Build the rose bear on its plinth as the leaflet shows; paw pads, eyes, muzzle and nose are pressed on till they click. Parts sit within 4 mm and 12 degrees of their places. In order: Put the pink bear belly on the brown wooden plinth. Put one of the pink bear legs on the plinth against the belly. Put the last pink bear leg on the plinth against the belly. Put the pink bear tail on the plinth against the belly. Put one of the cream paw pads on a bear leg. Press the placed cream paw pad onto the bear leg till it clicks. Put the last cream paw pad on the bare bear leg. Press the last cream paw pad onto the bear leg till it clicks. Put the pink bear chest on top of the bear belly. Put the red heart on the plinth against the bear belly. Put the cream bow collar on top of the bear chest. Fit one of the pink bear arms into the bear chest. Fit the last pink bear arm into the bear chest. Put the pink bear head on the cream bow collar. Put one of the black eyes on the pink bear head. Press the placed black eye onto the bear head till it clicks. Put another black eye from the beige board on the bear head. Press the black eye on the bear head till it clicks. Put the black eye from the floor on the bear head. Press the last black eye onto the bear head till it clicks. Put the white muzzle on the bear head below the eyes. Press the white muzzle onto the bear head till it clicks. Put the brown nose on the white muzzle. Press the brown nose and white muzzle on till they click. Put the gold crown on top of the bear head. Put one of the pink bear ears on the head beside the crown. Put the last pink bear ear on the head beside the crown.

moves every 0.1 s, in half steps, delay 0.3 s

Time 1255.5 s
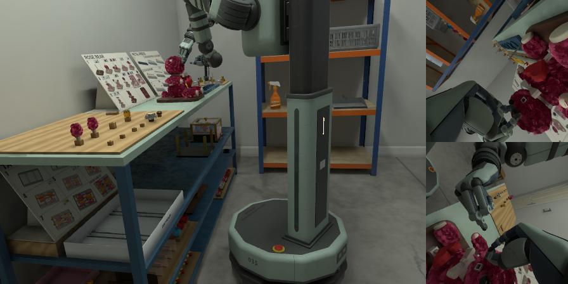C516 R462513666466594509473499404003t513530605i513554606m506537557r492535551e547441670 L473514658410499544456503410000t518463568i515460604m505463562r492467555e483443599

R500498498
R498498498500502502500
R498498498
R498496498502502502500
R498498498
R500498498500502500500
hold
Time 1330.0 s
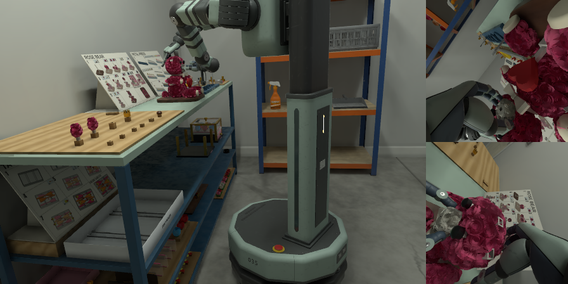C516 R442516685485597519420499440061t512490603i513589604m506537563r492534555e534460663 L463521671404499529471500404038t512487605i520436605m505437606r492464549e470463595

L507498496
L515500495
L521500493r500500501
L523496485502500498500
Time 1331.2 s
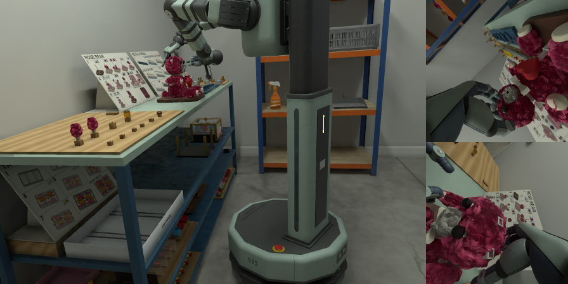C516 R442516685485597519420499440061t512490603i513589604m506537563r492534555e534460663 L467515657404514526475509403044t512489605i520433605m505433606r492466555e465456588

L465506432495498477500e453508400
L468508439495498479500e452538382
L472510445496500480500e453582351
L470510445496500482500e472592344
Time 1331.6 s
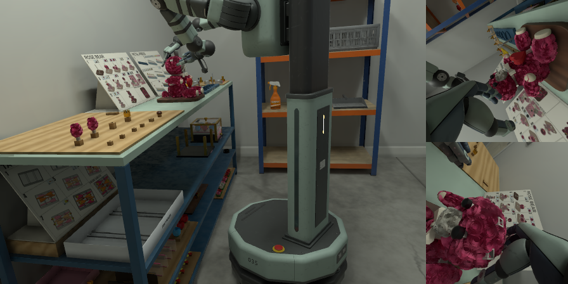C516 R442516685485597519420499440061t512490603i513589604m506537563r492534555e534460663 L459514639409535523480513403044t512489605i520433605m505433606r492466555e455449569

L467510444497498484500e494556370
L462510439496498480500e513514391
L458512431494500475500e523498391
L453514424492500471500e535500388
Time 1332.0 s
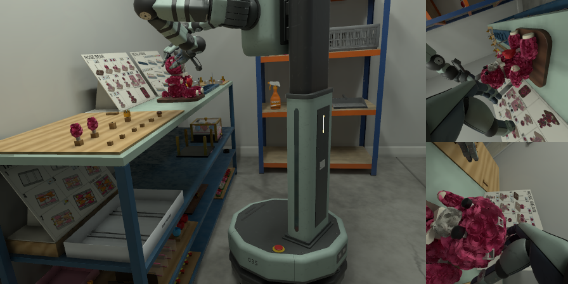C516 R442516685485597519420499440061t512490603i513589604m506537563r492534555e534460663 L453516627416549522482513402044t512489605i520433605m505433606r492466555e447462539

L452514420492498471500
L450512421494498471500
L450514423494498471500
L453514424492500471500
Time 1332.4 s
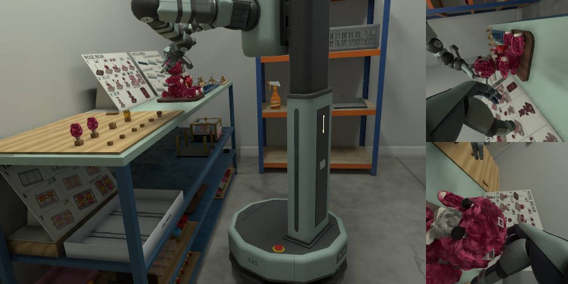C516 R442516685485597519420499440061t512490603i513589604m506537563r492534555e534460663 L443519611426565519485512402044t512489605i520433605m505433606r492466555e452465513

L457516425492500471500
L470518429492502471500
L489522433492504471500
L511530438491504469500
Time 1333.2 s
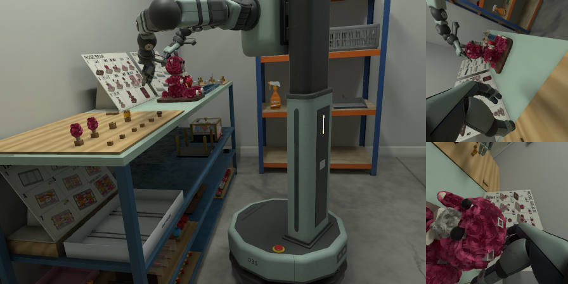C516 R442516685485597519420499440061t512490603i513589604m506537563r492534555e534460663 L430529578463592511488507401044t512489605i520433605m505433606r492466555e469475487

L540546448489508470500
L532540452491508475500
L522536458495504485500
L513530466496502493500
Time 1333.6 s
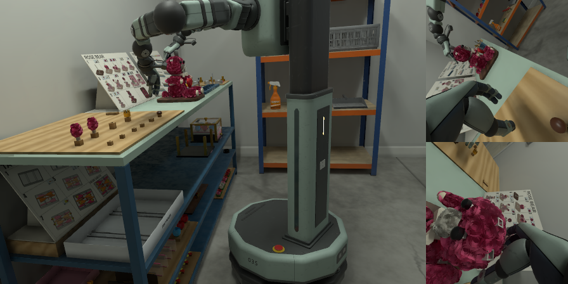C516 R442516685485597519420499440061t512490603i513589604m506537563r492534555e534460663 L439539566486599505483502402044t512489605i520433605m505433606r492466555e473477485

L509522474
L506516480
L503510485
L502504491
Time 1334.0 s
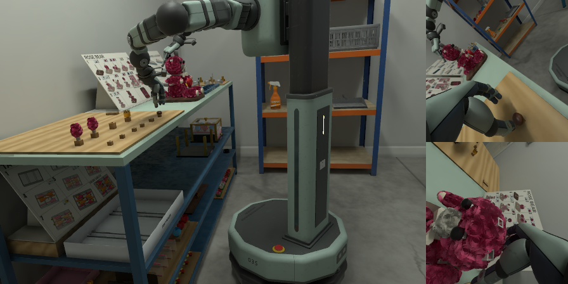C516 R442516685485597519420499440061t512490603i513589604m506537563r492534555e534460663 L444548556500600501479501402044t512489605i520433605m505433606r492466555e475478483

hold
hold
hold
hold
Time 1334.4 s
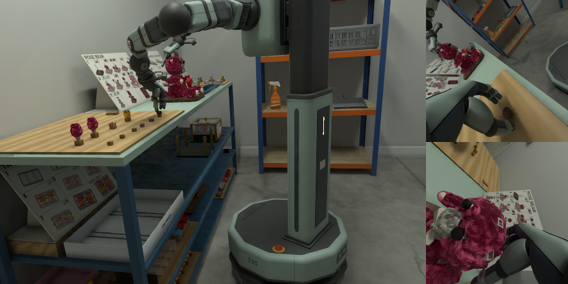C516 R442516685485597519420499440061t512490603i513589604m506537563r492534555e534460663 L445551553500600500479500402044t512489605i520433605m505433606r492466555e476479482

hold
L502498502
hold
L504498501
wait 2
L500506498t500497500i500504500m500504500
L498514498t500495500i500505500m500505500
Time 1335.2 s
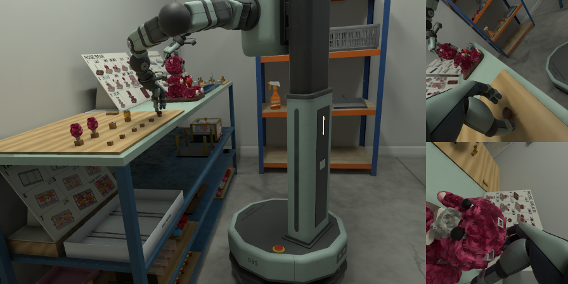C516 R442516685485597519420499440061t512490603i513589604m506537563r492534555e534460663 L445551553500600500479500402044t512489605i520433605m505433606r492466555e476479482

L500514498i500505500m500505500
L502510498t500499500i500501500m500501500
L502504498t500493499i500503500m500504499r500500499
L502502500t500499500i500501500m500501500r500500501
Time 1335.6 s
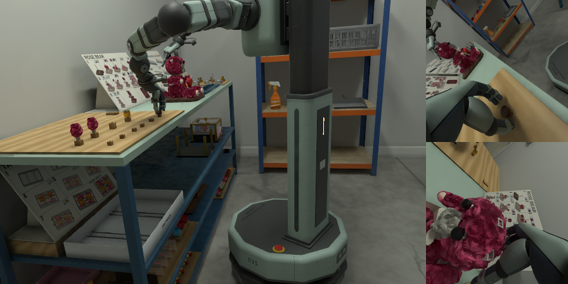C516 R442516685485597519420499440061t512490603i513589604m506537563r492534555e534460663 L444553553500600500479500402038t513487605i520436605m505436606r492466555e476479483

Lt500497499i500502499m500502499r499500500
Lt500501500i500499500m500499500r500500501
Li500499500
hold
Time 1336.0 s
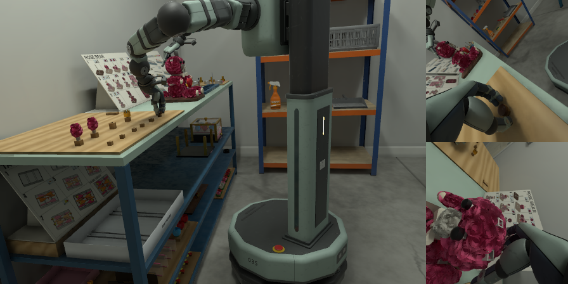C516 R442516685485597519420499440061t512490603i513589604m506537563r492534555e534460663 L444554553500600500479500402031t513483605i520439605m505439605r492466555e475479483

Lt500499500i500501500m500501500
Lt500495500i500505500m500504500
hold
Lt500495500i500505500m500504500
Lt500496500i500505500m500504500
Lt500496500i500505500m500504500
Lt500496500i500505500m500504500
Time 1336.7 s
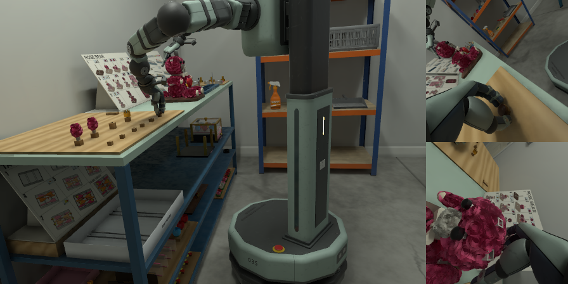C516 R442516685485597519420499440061t512490603i513589604m506537563r492534555e534460663 L444554553500600500479500402024t513479604i520443605m505442605r492466556e475479483

Lt500496500i500505500m500505500
Lt500499500i500501500m500501500
Lt500495498i500502499m500501499r500500499
Lt501490497i499503498m500503498r500500497
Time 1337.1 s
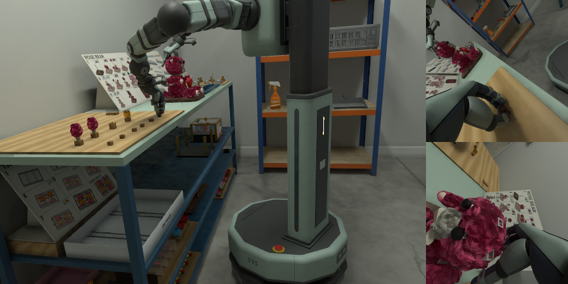C516 R442516685485597519420499440061t512490603i513589604m506537563r492534555e534460663 L444554553500600500479500402017t513476605i520447606m505446605r492466556e475479483

Lt501488496i499505498m500504498
Lm500505498
Lr500500498
L504496499r500500498
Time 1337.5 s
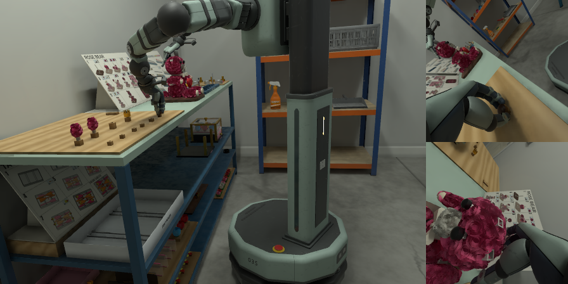C516 R442516685485597519420499440061t512490603i513589604m506537563r492534555e534460663 L444554553500600500479500402015t513475604i520448605m505446605r492466554e475479483

L504494499i499506498r500500498
L502490500r500500498
L502488500
L502486500r500500498
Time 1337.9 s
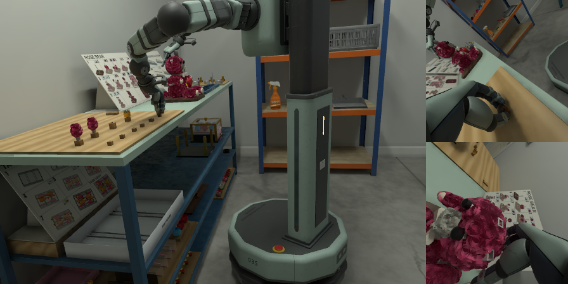C516 R442516685485597519420499440061t512490603i513589604m506537563r492534555e534460663 L444554553500600500479500402014t513474604i520448605m506446605r492466552e475479483

L502486500
L502484502r500499498
L502484500
L502488500
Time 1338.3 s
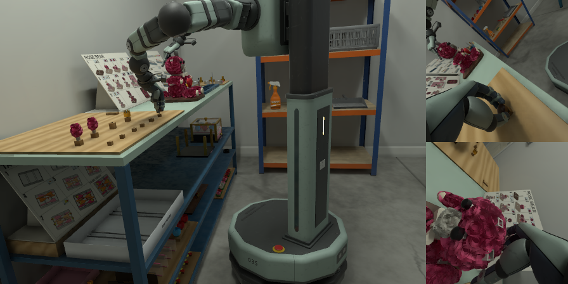C516 R442516685485597519420499440061t512490603i513589604m506537563r492534555e534460663 L444552553500600500479500402014t513474604i520448605m506446605r492466550e476479482

hold
Li499505499r500499499
hold
L502496502
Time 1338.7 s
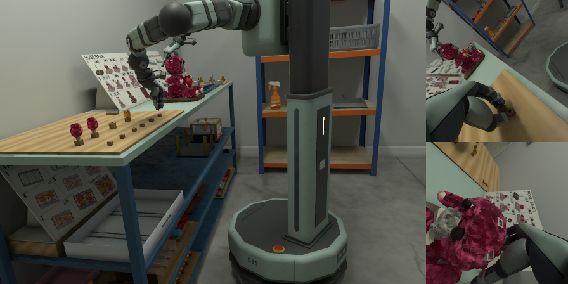C516 R442516685485597519420499440061t512490603i513589604m506537563r492534555e534460663 L444549553500600500479500402014t513474604i520448605m506446605r492465548e476479482

L502488508
L500478516500500502500
L495470526504498507500
L489468533505496513500
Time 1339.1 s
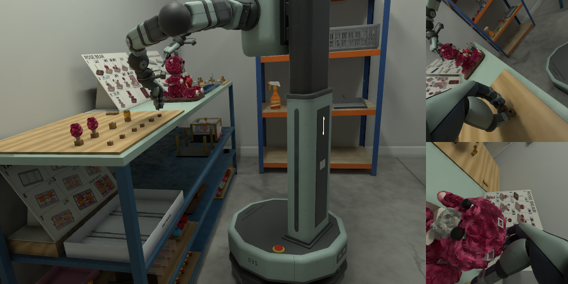C516 R442516685485597519420499440061t512490603i513589604m506537563r492534555e534460663 L444549553500600500479500402014t513474604i520448605m506446605r492464547e476479482

L480464541506494519500
L474458551508492525500
L471456555510492526500
L471456554510492528500
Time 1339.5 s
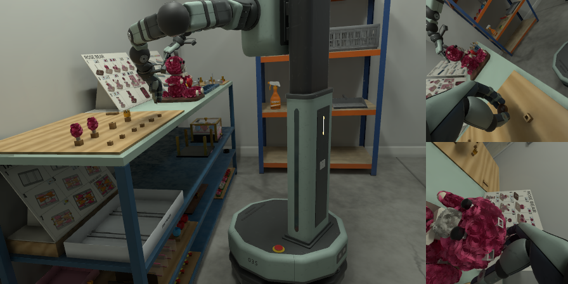C516 R442516685485597519420499440061t512490603i513589604m506537563r492534555e534460663 L441543559492600503481501402014t513474604i520448605m506446605r492464547e475478483

L473456553510492528500
L475458555510492528500
L486462556510494528500
L501466559508496527500
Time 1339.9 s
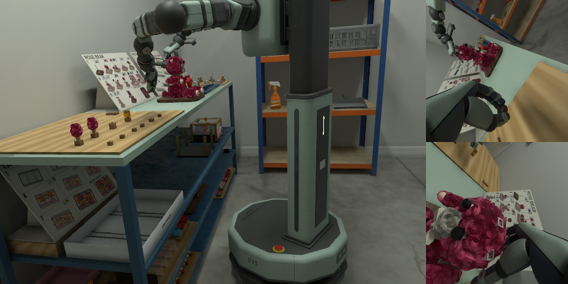C516 R442516685485597519420499440061t512490603i513589604m506537563r492534555e534460663 L434533571472596508486504401014t513474604i520448605m506446605r492464547e473477485

L520474561506498527500
L536482564506498527500
L551488565506500525500
L556490568506502525500
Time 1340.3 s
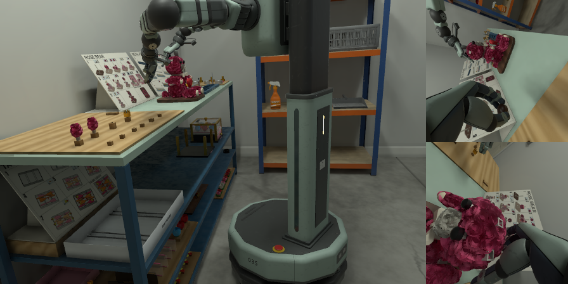C516 R442516685485597519420499440061t512490603i513589604m506537563r492534555e534460663 L430525585452587512489508401014t513474604i520448605m506446605r492464547e468474489

L556490570506502525500
L554490568506502525500e451480586
L553490566506502525500
L553490562506500525500
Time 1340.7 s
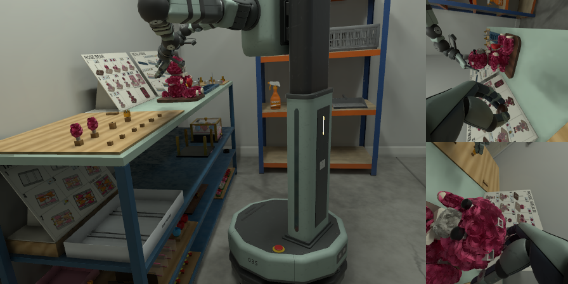C516 R442516685485597519420499440061t512490603i513589604m506537563r492534555e534460663 L440523600436575516487510401014t513474604i520448605m506446605r492464547e460468499

L538492545504500520500
L525494529503500512500
L519494520502502510500
L519496520502502510500
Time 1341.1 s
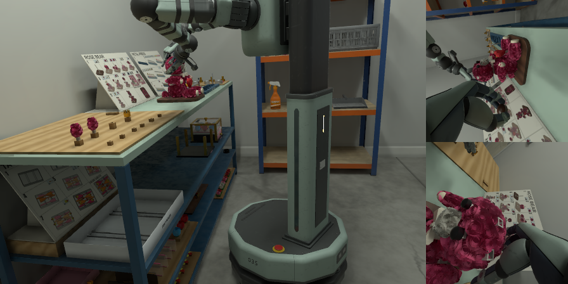C516 R442516685485597519420499440061t512490603i513589604m506537563r492534555e534460663 L451521614423562519485510402014t513474604i520448605m506446605r492464547e450464520

L519498522502502508500
L520498524504502507500e494486565
L528500525503502505500e502446612
L518498518502500508500t502491498i499506498m499506498e526404654
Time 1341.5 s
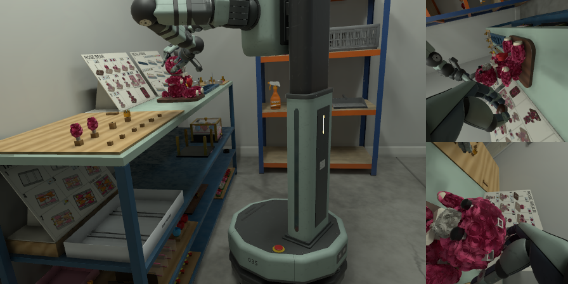C516 R442516685485597519420499440061t512490603i513589604m506537563r492534555e534460663 L454520619420556520483511402014t513474604i520448605m506446605r492464547e448466529

L510494516502498510500e547400647
L509494514502498510500e556426617
L515496513502498508500e544460580
L518500515502498508500e528486551
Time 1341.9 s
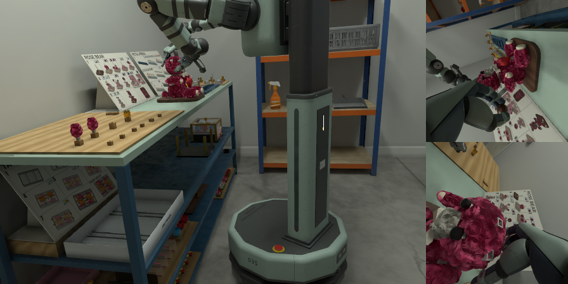C516 R442516685485597519420499440061t512490603i513589604m506537563r492534555e534460663 L458520624417551521481511402014t513474604i520448605m505447605r492464547e449454552

L518502515502500508500t500490497m500504498e519498539
L526500527503500512500e523508548
L543496546504500518500e533522565
L552494560503502524500
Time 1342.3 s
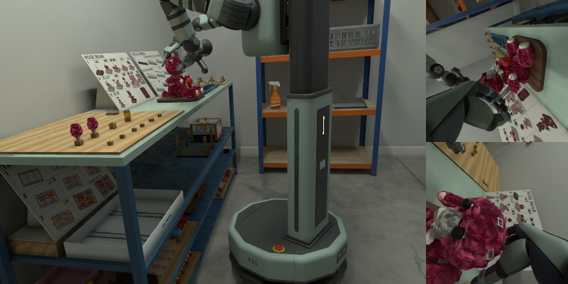C516 R442516685485597519420499440061t512490603i513589604m506537563r492534555e534460663 L460519628414546521482511402014t514474604i520449605m505447605r492464547e459442572

L553496566504502526500
L545498566504502526500
L532502563502504526500
R503498495 L517506560500504529500
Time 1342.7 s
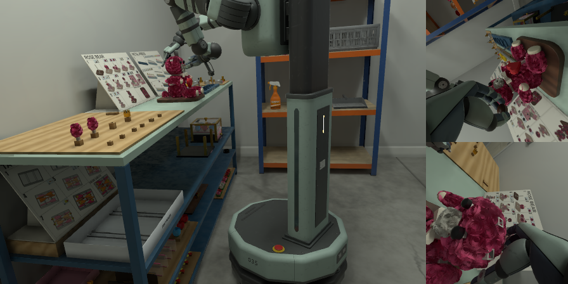C516 R442516685485597519420499440061t512490603i513589604m506537563r492534555e534460663 L468518640408532523479510403014t514474604i520449605m505447604r492464547e467446585

L505512560498506529500
L498514556497506525500t499490497
L494514548498506519500e497534505
L492510539499504513500e491528498
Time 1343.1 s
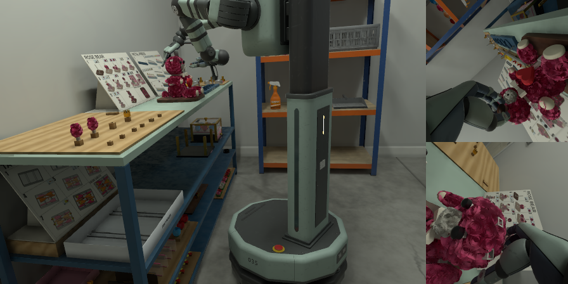C516 R442516685485597519420499440061t512490603i513589604m506537563r492534555e534460663 L474518655404512525475506403014t514474604i520449605m505447604r492464547e473455596

L488506529499502506500e489524494
L490504521e488516492
L492502510
L493500504
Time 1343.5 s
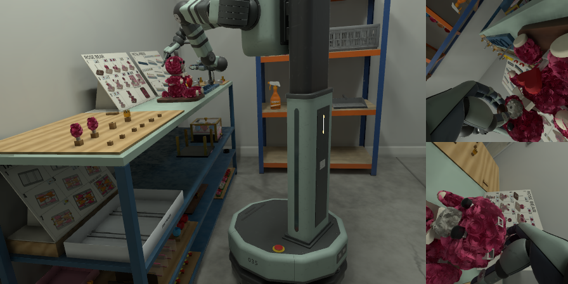C516 R442516685485597519420499440061t512490603i513589604m506537563r492534555e534460663 L472521665404499528472501404014t512474604i520449605m505447604r492464547e474462598

hold
hold
hold
hold
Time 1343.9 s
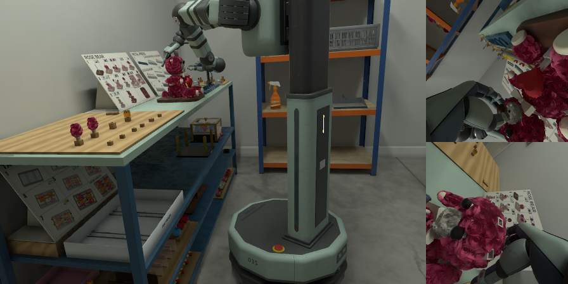C516 R442516685485597519420499440061t512490603i513589604m506537563r492534555e534460663 L470522668404499528472501404014t512474604i520449605m505447605r492464547e473463597

hold
L501498496
hold
hold
L502500498
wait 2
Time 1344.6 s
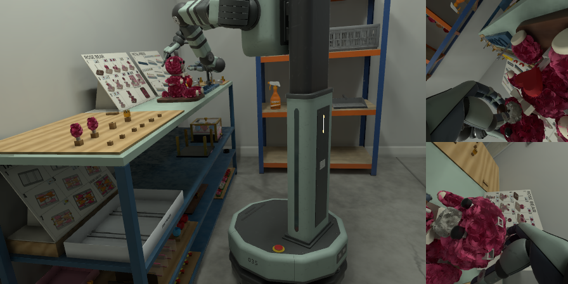C516 R442516685485597519420499440061t512490603i513589604m506537563r492534555e534460663 L470522667404499529471501404014t512474604i520449605m505447605r492464547e473463597

L497498503
L493498506
L491498504
L493500504
L496500501
hold
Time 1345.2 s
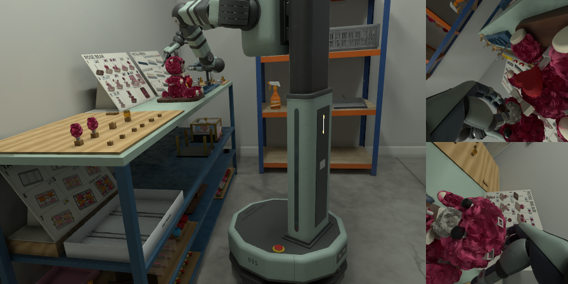C516 R442516685485597519420499440061t512490603i513589604m506537563r492534555e534460663 L469522668404499528472501404014t512474604i520449605m505447605r492464547e473464597

L500498498
hold
hold
hold
L500498498
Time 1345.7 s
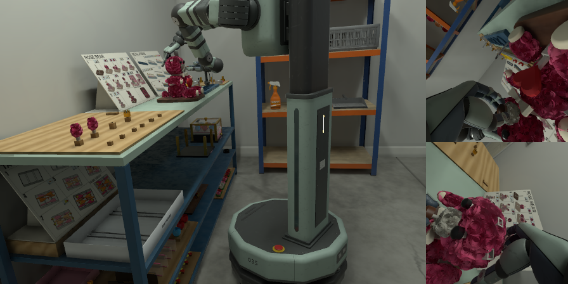C516 R442516685485597519420499440061t512490603i513589604m506537563r492534555e534460663 L467522669404499529471501404014t512474604i520449605m505447605r492464547e472464597

hold
L498498500
L498498500
L498498498
L498498498t501491497
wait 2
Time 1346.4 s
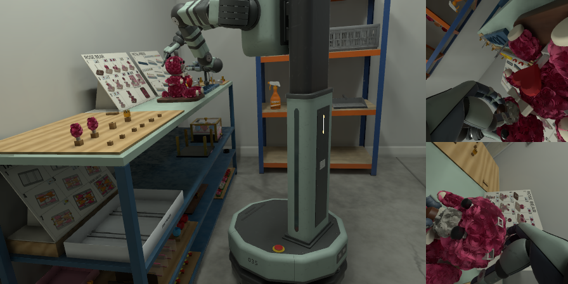C516 R442516685485597519420499440061t512490603i513589604m506537563r492534555e534460663 L467522669404499529471501404014t512474604i520449605m505447605r492464547e472464596

hold
L500498498t502485495i498508497m500507497
Lt502480493i498511496m500510496
L498498498
